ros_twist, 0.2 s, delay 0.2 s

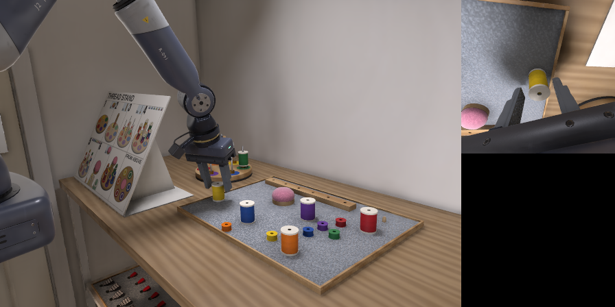R 548 -64 49, 27 6 -96, -21 98 0, 46. Base. Camera -19 -650 333, 70 67 -25, 68 -73 -5

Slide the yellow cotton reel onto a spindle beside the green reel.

twist: {linear: {x: -0.002, y: 0.002, z: -0.005}, angular: {x: 0.00, y: 0.00, z: 0.00}}
gripper: {position: 0.041}
cmd_vel: {linear: {x: 0.000, y: 0.000}, angular: {z: 0.00}}
